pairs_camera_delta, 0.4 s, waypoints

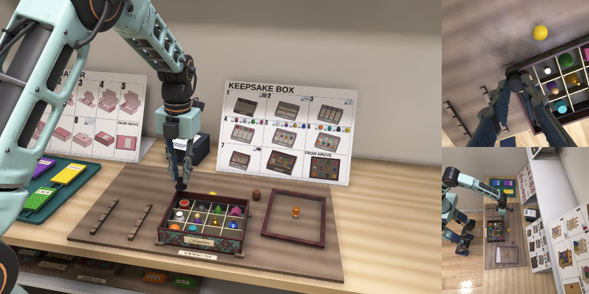R -106 70 909, -2 87 49, 95 17 -27, 21. Base. Camera 626, 2 -88 -48

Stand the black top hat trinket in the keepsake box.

position x=+68 y=+56 z=-89 rotation rx=+0.0 ry=-5.4 rz=-3.1 grip=-6 | base forward=+0 left=+0 turn_left=+0.0
